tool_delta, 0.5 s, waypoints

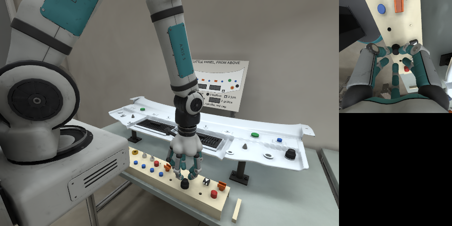R 58 377 470, 0 100 0, 97 0 -25, 36, tips 0 -26 147, 25 -8 147, 15 21 147, -16 21 147, -25 -8 147. Base. Camera 485, 0 33 95, 100 -1 0

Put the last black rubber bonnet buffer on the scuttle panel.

R500502549500500500499t500500500i500500500m500500500r500500500l500500500
